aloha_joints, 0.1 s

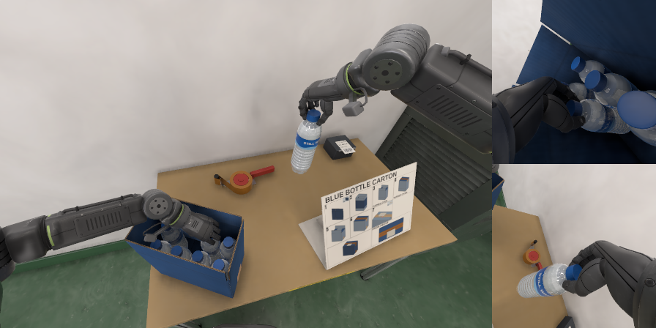R joints 88 51 -68 109 77 -71 6, 548 -151 516, 21 -11 -97, 67 74 6, 22, tips 12 21 104, 17 56 105, 3 56 106, -10 49 103, -23 52 92. L joints 49 56 -82 110 97 -46 -81, 380 124 194, 19 -15 -97, 39 92 -6, 22, tips 12 -21 104, 19 -56 105, 3 -57 106, -11 -50 102, -23 -52 92. Torso joints 864. Base. Head 1 47. Camera 135 2 793, 68 2 -73, 2 -100 0
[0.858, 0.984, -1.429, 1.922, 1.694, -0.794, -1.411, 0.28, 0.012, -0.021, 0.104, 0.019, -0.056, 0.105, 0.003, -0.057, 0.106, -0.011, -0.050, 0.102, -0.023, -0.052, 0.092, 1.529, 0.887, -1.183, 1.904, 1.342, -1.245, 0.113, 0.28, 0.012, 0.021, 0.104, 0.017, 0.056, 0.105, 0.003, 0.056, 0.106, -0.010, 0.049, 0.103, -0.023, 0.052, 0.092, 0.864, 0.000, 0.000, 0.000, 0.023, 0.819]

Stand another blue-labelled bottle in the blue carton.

[0.854, 0.984, -1.430, 1.922, 1.690, -0.791, -1.412, 0.09, 0.013, -0.030, 0.102, 0.018, -0.051, 0.104, 0.004, -0.053, 0.104, -0.011, -0.050, 0.102, -0.023, -0.052, 0.092, 1.532, 0.887, -1.181, 1.905, 1.343, -1.248, 0.114, 0.10, 0.013, 0.039, 0.099, 0.016, 0.045, 0.102, 0.004, 0.048, 0.103, -0.010, 0.049, 0.103, -0.023, 0.052, 0.092, 0.864, 0.000, 0.000, 0.000, 0.020, 0.819]
